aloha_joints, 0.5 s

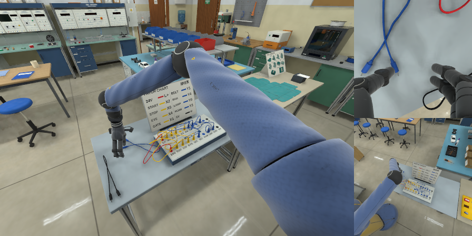R joints 100 -3 -124 76 -55 24 1, 788 182 43, -11 7 -99, -98 15 12, 80, tips 0 -52 176, 15 50 178, -15 51 178. Torso joints 723. Base. Head -13 38. Camera 142 -21 751, 76 -18 -62, -22 -97 0
[1.741, -0.047, -2.168, 1.329, -0.958, 0.421, 0.011, 0.53, 0.000, -0.052, 0.176, 0.015, 0.050, 0.178, -0.015, 0.051, 0.178, 0.723, 0.000, 0.000, 0.000, -0.226, 0.665]

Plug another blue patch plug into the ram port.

[1.716, 0.000, -2.159, 1.317, -0.898, 0.390, -0.022, 0.35, 0.000, -0.037, 0.161, 0.015, 0.036, 0.163, -0.015, 0.036, 0.163, 0.723, 0.000, 0.000, 0.000, -0.225, 0.665]
